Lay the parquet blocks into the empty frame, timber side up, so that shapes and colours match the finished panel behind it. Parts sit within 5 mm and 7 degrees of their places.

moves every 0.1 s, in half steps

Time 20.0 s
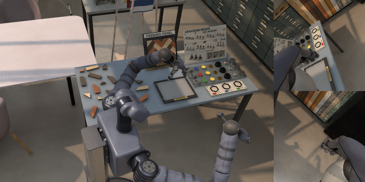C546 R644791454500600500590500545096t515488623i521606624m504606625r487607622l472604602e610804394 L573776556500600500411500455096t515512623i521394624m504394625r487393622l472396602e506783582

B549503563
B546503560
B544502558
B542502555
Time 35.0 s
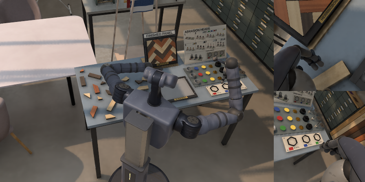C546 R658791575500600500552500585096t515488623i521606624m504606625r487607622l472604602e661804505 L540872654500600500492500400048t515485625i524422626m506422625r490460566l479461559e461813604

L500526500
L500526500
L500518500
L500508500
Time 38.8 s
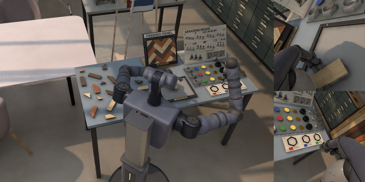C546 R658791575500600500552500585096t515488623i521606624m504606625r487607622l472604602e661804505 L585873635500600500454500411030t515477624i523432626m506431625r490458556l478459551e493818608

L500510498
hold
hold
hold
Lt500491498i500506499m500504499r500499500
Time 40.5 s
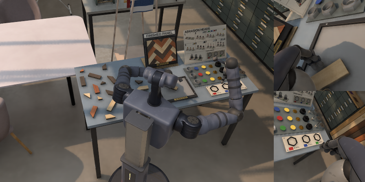C546 R658791575500600500552500585096t515488623i521606624m504606625r487607622l472604602e661804505 L585873635500600500454500411048t515485624i524422626m506422626r490460564l479461558e493818608

L488464508500506500500t500499500e482478506
L472464518500514500500r500500501e464470509
L450476529500520500500
L423490537500524500500
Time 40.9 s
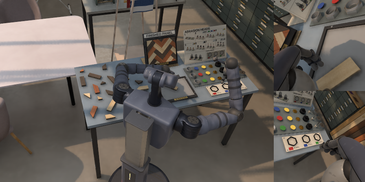C546 R658791575500600500552500585096t515488623i521606624m504606625r487607622l472604602e661804505 L579867638499600500447500416047t515484624i524422626m506422626r490460566l478461559e485814609

L399496543500526498500
L381498542500526498500
L372498534500526500500e386472472
L368500522498526500500e385468462
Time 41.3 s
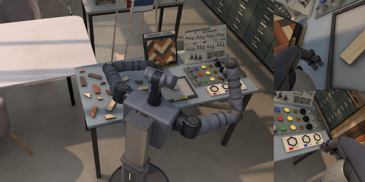C546 R658791575500600500552500586096t515488623i521606624m504606625r487607622l472604602e661804505 L555866646500600501431500427047t515484624i524422626m506422626r490460566l478461559e462809605

L368500510498526500500e391468454
L368500498500526500500
L368500488500526500500
L370500478500524500500
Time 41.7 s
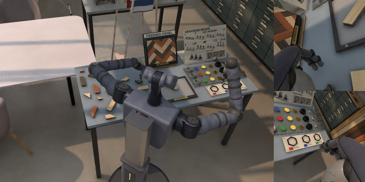C546 R658791575500600500552500586096t515488623i521606624m504606625r487607622l472604602e661804505 L527866646500600500419500442047t515484624i524422626m506422626r490460566l478461559e439803593

L372500468500524500500
L375500458498526502500
L379500450498526502500
L383500440498526500500
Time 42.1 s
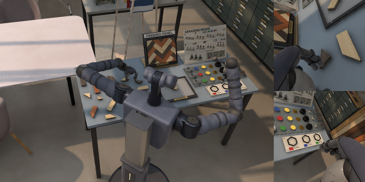C546 R658791575500600500552500586096t515488623i521606624m504606625r487607622l472604602e661804505 L501866638500600500410500457047t515484624i524422626m506422626r490460566l478461559e423795577

L385502432498524500500
L391502424498524500500
L395502417500524502500e463468411
L401500411498526502500e469476408
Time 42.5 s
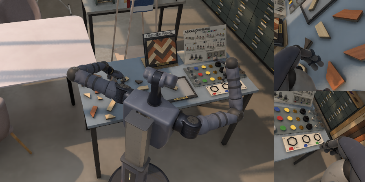C546 R658791575500600500552500586096t515488623i521606624m504606625r487607622l472604602e661804505 L477866622500600501404500473047t515484624i524422626m506422626r490460566l478461559e413785558

L407500407498524500500e475478406
L411502401498524500500e483474408
L415502395498524500500
L420502391498526500500
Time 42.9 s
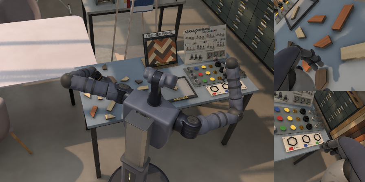C546 R658791575500600500552500585096t515488623i521606624m504606625r487607622l472604602e661804505 L458866602500600501401500490047t515484624i524422626m506422626r490460566l478461559e409780538

L426502387498526500500
L434504387498526502500
L442506389498524502500
L453512401496522502500
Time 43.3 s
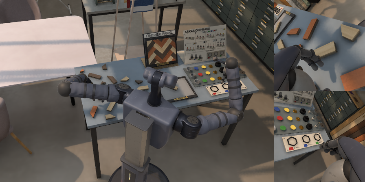C546 R658791575500600500552500585096t515488623i521606624m504606625r487607622l472604602e661804505 L444867578500600502400500507047t515484624i524422626m506422626r490460566l478461559e411776518

L465518418496522500500
L475522442498518500500
L485522464498510502500
L494516480498506502500
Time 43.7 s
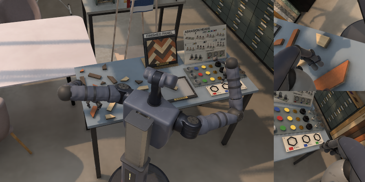C546 R658791575500600500552500585096t515488623i521606624m504606625r487607622l472604602e661804505 L438871565500600501402500519047t515484624i524422626m506422626r490460566l478461559e412776511

hold
hold
hold
L498514502
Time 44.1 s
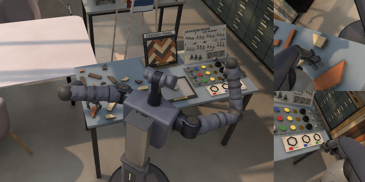C546 R658791575500600500552500585096t515488623i521606624m504606625r487607622l472604602e661804505 L438872564500600500402500520047t515484624i524422626m506422626r490460566l478461559e412776511

L496526502
L498526502
L498518500
hold
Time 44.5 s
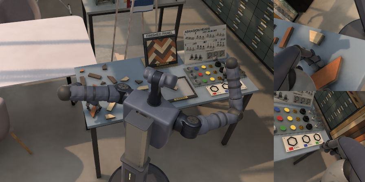C546 R658791575500600500552500585096t515488623i521606624m504606625r487607622l472604602e661804505 L437877564500600500402500520047t515484624i524422626m506422626r490460566l478461559e411778513

hold
hold
L500500500
Lt500496500i500505500m500505500
Lt500495500i500506500
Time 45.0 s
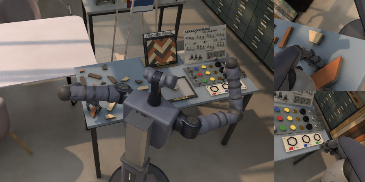C546 R658791575500600500552500585096t515488623i521606624m504606625r487607622l472604602e661804505 L438877564500600500402500520044t515483624i524424626m506424626r490460566l478461559e411778513

Lt500495500i500506500m500505500
Lt500496500i500506500m500505500
Lt500496500i500506500m500505500
Lt500496500i500507500m500505500
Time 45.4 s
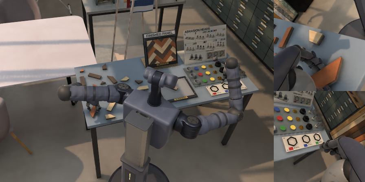C546 R658791575500600500552500585096t515488623i521606624m504606625r487607622l472604602e661804505 L438877564500600500402500520033t515479625i524431626m506430626r490460566l478461559e411779513

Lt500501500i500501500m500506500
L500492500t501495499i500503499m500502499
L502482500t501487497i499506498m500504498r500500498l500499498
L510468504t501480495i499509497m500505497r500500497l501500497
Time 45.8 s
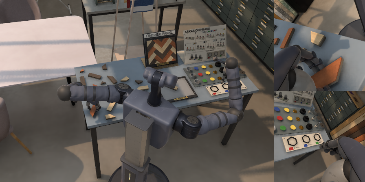C546 R658791575500600500552500585096t515488623i521606624m504606625r487607622l472604602e661804505 L438874564500600500402500520031t515478624i524432626m506432625r490460565l478461558e411778512

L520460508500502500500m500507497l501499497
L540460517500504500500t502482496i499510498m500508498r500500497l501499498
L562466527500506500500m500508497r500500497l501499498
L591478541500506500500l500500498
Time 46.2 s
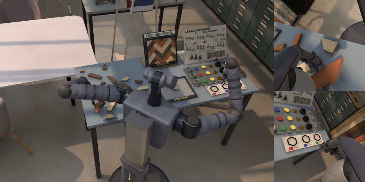C546 R658791575500600500552500585096t515488623i521606624m504606625r487607622l472604602e661804505 L448866569499600500403499523030t515477624i524432626m506432625r490460561l479460555e412774514

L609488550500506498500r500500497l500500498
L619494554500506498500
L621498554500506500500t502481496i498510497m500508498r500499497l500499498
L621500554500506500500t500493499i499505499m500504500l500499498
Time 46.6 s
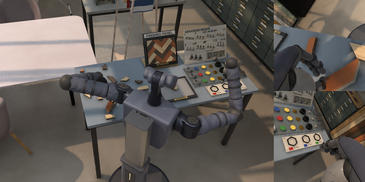C546 R658791575500600500552500585096t515488623i521606624m504606625r487607622l472604602e661804505 L473865580499600500404499528004t517460620i522442623m506439623r491459558l479459553e410778533

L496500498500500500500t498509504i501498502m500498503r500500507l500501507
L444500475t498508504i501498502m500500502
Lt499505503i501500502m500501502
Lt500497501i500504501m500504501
